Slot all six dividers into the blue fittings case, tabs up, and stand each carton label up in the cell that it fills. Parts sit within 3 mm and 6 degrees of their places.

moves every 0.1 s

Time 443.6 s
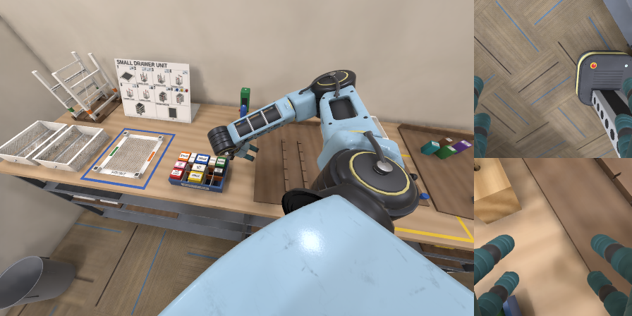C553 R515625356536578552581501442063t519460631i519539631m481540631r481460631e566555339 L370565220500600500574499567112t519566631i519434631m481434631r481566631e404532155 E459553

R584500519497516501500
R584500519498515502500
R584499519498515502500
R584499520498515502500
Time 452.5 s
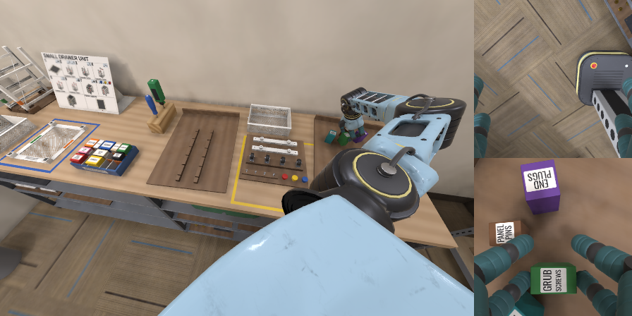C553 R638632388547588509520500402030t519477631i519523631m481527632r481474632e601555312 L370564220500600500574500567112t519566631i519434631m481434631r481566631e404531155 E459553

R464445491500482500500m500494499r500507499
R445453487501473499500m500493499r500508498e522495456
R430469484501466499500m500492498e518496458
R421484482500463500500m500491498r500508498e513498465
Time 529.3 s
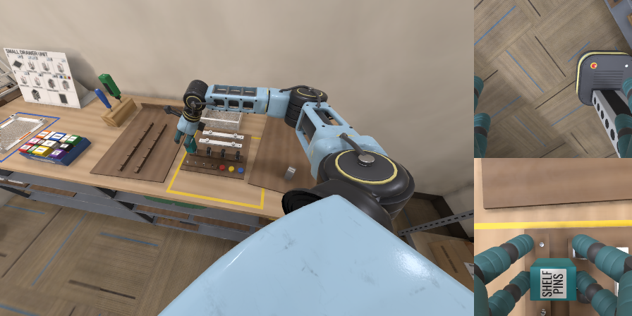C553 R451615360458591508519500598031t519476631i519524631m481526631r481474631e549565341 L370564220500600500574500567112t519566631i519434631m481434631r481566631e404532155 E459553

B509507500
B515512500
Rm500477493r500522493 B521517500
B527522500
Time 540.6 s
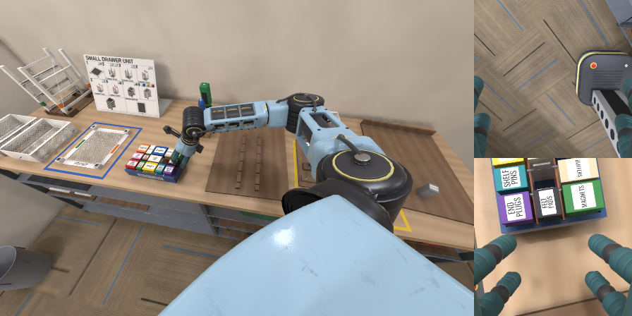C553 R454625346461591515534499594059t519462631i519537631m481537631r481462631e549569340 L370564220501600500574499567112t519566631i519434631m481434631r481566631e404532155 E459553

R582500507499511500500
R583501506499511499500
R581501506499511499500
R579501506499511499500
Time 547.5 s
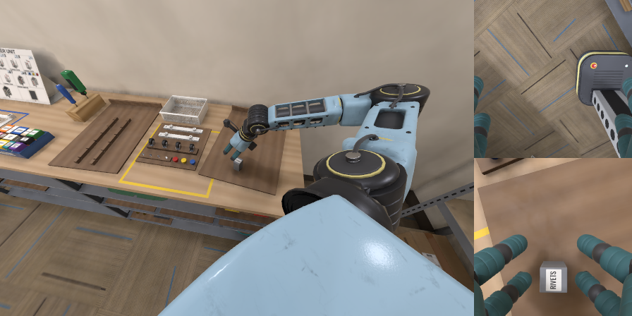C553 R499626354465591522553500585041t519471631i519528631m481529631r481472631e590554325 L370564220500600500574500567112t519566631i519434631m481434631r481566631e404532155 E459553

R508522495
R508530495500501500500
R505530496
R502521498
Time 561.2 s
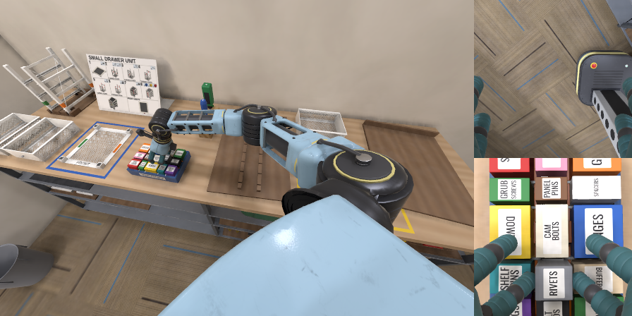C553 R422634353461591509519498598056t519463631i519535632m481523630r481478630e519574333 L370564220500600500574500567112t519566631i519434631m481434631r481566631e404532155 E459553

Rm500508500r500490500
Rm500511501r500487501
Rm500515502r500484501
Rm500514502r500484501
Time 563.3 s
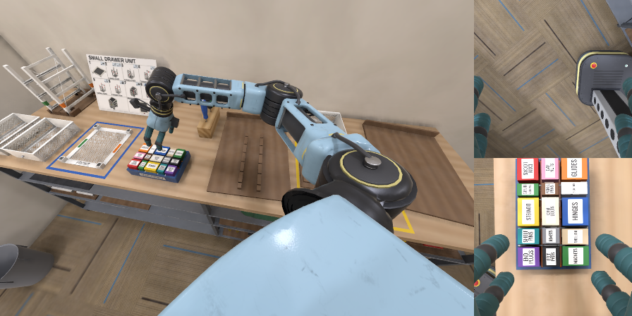C553 R434602351460591509519499598071t519456631i519543631m481543631r481456631e532562340 L370564220500600500574500567112t519566631i519434631m481434631r481566631e404532155 E459553

R503497499
hold
hold
hold
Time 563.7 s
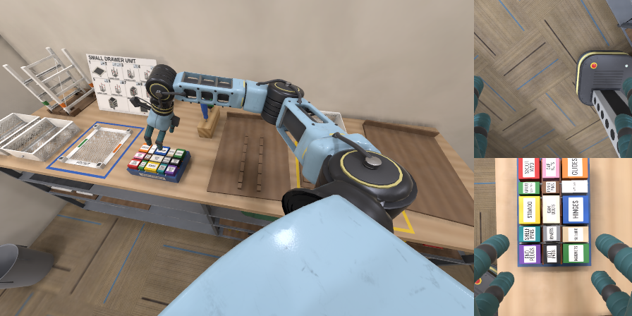C553 R435602351460591508519500598071t519456631i519543631m481543631r481456631e533561340 L370564220500600500574500567112t519566631i519434631m481434631r481566631e404532155 E459553

hold
hold
hold
hold
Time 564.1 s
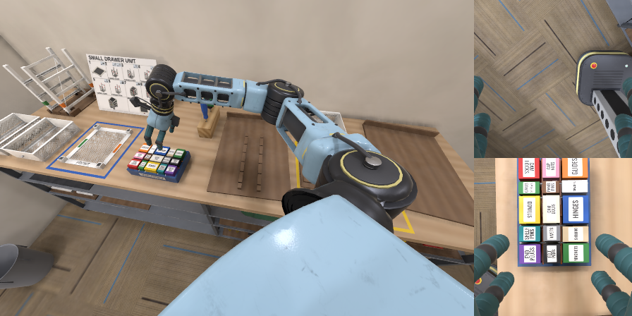C553 R435602351460592508519500598071t519456631i519543631m481543631r481456631e533561340 L370564220500600500574500567112t519566631i519434631m481434631r481566631e404532155 E459553

hold
hold
hold
hold
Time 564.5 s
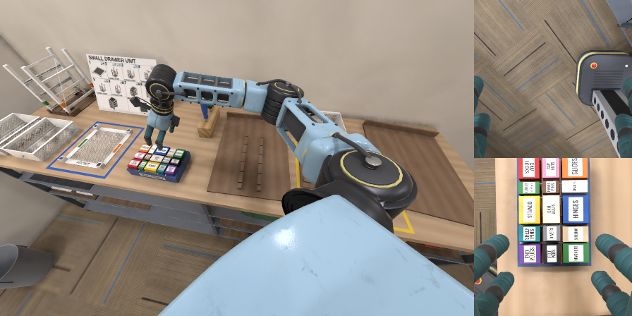C553 R435602351460592508519500598071t519456631i519543631m481543631r481456631e533561340 L370564220500600500574500567112t519566631i519434631m481434631r481566631e404532155 E459553

done
